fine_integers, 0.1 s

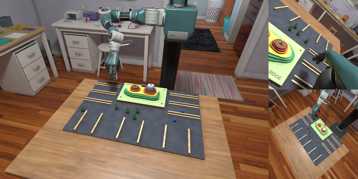R 428 -334 111, 1 1 -100, 100 0 1, 95, tips 16 -10 124, 24 101 125, 6 100 126, -10 40 66, -21 40 59. Camera 1282 -30 667, -78 -17 -60, -21 98 0
42792,-33406,11065,22180,22241,199,9515,1551,-953,12382,2374,10143,12540,622,9983,12569,-975,3968,6574,-2146,3952,5918

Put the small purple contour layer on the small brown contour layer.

42643,-32945,11170,21755,22718,141,7467,1452,274,12435,2371,8928,12580,624,8966,12568,-977,3977,6589,-2141,3904,5941
